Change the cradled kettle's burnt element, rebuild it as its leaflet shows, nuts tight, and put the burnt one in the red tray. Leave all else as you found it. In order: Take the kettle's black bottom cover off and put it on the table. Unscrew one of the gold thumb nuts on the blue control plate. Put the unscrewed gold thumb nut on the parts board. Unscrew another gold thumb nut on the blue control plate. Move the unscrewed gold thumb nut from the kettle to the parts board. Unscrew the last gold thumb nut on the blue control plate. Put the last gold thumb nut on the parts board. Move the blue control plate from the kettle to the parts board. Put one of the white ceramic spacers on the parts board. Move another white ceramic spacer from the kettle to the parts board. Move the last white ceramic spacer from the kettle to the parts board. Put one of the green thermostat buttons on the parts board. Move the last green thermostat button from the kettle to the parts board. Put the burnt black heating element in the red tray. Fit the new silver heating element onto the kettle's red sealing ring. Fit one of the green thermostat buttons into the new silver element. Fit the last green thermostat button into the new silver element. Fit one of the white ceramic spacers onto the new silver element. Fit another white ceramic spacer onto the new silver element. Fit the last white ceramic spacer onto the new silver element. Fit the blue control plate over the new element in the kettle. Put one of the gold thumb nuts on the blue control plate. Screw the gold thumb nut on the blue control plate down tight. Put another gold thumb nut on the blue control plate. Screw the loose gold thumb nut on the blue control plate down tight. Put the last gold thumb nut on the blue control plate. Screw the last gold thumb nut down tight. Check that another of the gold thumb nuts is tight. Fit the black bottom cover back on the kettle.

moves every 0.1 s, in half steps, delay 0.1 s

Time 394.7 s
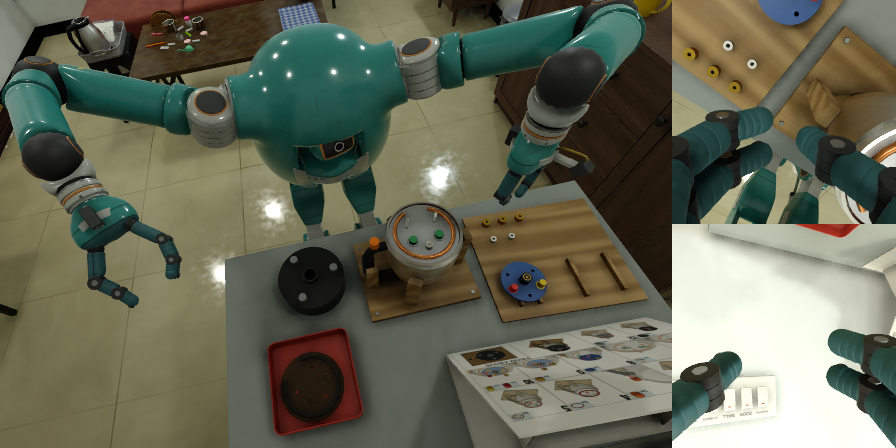C557 R414617301553554435578500563050t500466646i512533647m488533647e341593401 L568634348500600499428499430013t500516646i512485646m488486646e607597412

L575580533
L548604523500496500500
L525618512
L510622504500498500500
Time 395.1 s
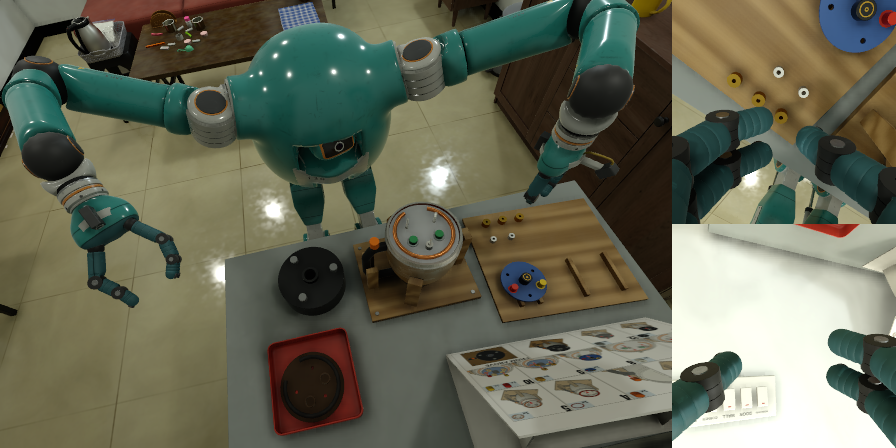C557 R414617301553554435578500563050t500466646i512533647m488533647e341593401 L583653355500600500430500428013t500516646i512485646m488486646e609600425

L503616503
L500606503
L499582501
L500556500
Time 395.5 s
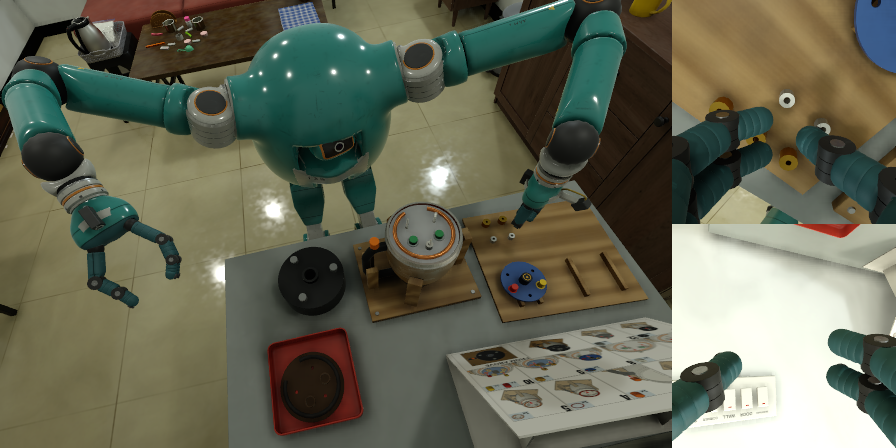C557 R414617301553554435578500563050t500466646i512533647m488533647e341593401 L584678355500600501431500428013t500516646i512485646m488486646e610603423

L500530500
hold
hold
hold
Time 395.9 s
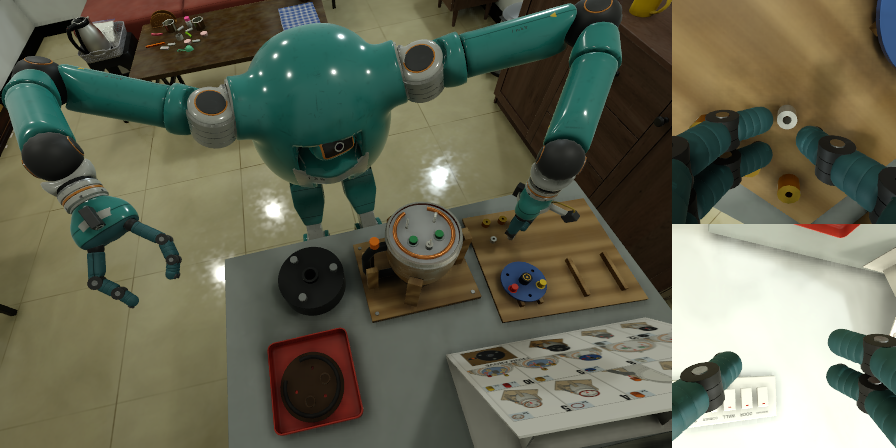C557 R414617301553554435578500563050t500466646i512533647m488533647e341593401 L584683355500600500431500428013t500516646i512485646m488486646e610604422

hold
L497512494
L494526491500498500500
L496532493
L499530499
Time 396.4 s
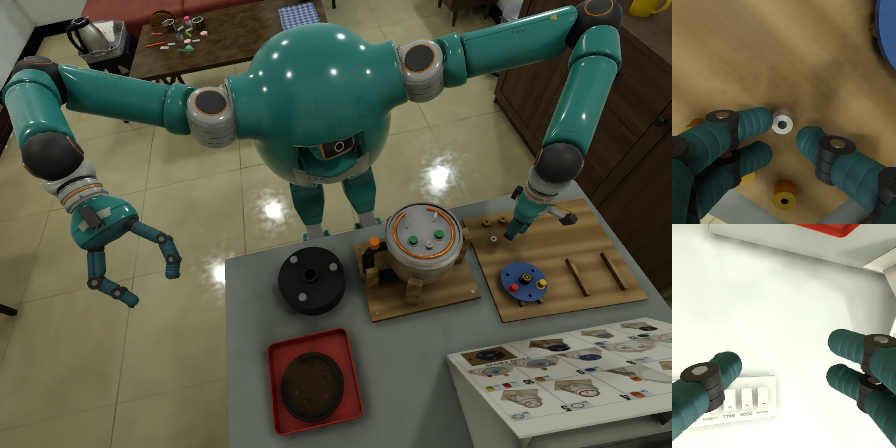C557 R414617301553554435578500563050t500466646i512533647m488533647e341593401 L583686354500600500431500427013t500516646i512485646m488486646e610605420

L500518500
hold
hold
Lt500495500i500504500m500504500
hold
